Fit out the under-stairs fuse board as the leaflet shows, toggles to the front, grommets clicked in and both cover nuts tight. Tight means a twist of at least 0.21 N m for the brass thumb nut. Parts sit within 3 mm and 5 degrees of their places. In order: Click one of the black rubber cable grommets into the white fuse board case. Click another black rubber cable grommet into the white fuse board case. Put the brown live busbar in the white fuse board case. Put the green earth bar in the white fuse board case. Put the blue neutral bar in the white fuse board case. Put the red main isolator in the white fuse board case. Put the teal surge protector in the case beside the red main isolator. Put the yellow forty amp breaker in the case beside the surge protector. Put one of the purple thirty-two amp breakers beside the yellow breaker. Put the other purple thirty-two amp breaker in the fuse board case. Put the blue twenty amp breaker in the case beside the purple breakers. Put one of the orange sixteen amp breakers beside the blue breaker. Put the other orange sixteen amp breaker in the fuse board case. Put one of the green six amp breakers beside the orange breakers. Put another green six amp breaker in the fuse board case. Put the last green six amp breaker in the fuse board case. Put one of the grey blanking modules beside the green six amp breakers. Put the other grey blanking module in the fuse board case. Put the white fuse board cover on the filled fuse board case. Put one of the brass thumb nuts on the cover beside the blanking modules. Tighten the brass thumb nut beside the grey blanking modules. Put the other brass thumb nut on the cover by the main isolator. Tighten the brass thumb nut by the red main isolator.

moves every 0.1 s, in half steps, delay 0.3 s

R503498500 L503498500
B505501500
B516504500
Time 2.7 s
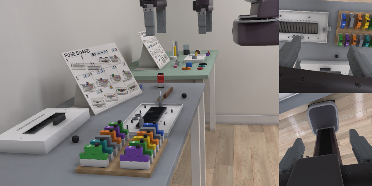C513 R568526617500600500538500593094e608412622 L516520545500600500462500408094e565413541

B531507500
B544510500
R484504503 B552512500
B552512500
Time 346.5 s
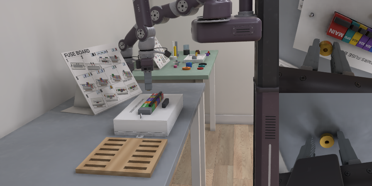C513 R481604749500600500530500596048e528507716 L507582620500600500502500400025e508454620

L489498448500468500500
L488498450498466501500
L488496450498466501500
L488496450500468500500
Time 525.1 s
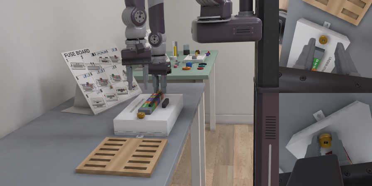C513 R520589632501600500585499447040e528462637 L499563542500600500400500504040e512438550

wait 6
R501500502500494500500
R501500502500472500500
R501500502500450500500
R503498503498438501500
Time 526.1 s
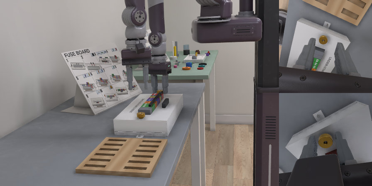C513 R520589632500600500585499447040e528462637 L499563542500600500400500504040e512438550

R504498502498436501500
R504498502500436500500
R503498500500436500500
R503500500500438500500
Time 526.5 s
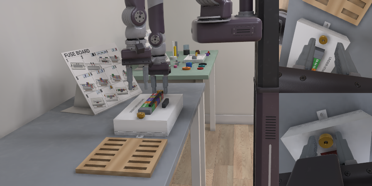C513 R520589632501600500597499475040e528462637 L498564542500600500400500504040e512438550

R501500502500438500500
R503498503500438500500
R503498503500438500500
R504500502500436500500
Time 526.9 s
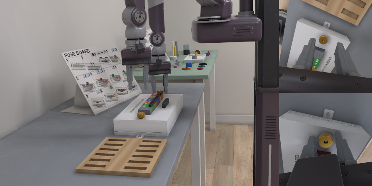C513 R520589632500600500598500522040e528462637 L498563542500600500400500504040e512438550

R504500502500438500500
R504498502500438500500
R504498502500438500500
R503500503500438500500
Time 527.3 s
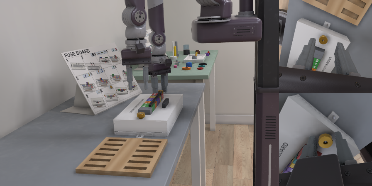C513 R520589632501600500577499563040e527462636 L499563542500600500400500504040e512438550

R501500502500438500500
R501498502500438500500
R501498502500438500500
R501498502500436500500
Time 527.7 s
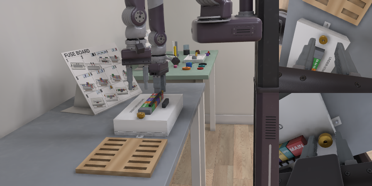C513 R520589632501600500536499593040e527462636 L499563542500600500400500504040e512438550

R503498500500436500500
R503498500501438502500
R501498502501438502500
R501498502500438500500
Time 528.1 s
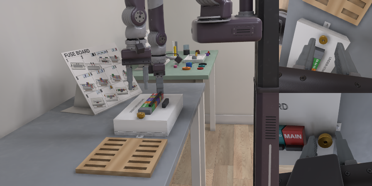C513 R520589632501600500490500599040e527462636 L499563542500600500400500504040e512438550

R503498500500438500500
R501500502500438500500
R501498502498438501500
R504498502500444500500
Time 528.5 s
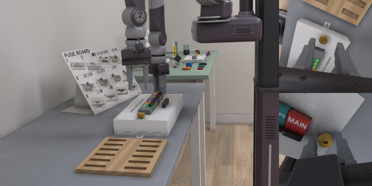C513 R520589632500600501451499587040e528462637 L499563542500600500400500504040e512438550

R503498500500466500500
hold
R501500502
hold
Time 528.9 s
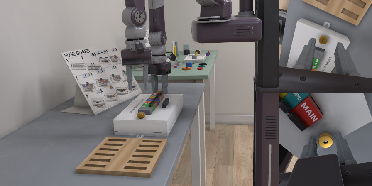C513 R520589632500600500418500557040e529462637 L498563542500600500400500504040e512438550

hold
hold
hold
R503498503500500500494
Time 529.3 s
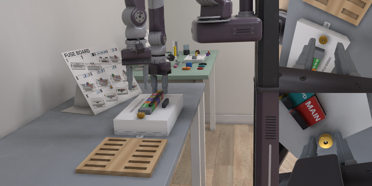C513 R520589632500600501415500553040e528462637 L498563542500600500400500504040e512438550

hold
R503498503500500500494
R503500500
R503500500500500500494
hold
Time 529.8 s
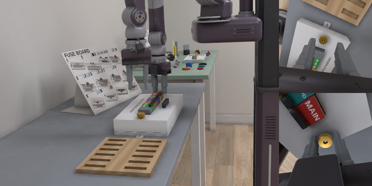C513 R520589632500600501415500553027e528462637 L499563542500600500400500504040e512438550

hold
hold
R501498502498500501494
hold
hold
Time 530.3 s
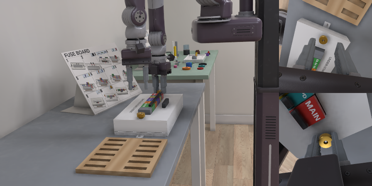C513 R520589632500600501415500553026e528462636 L499563542500600500400500504040e512438550

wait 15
R501498502501508502500
R501498502501536502500
R501498502500564500500
R501498502500578500500
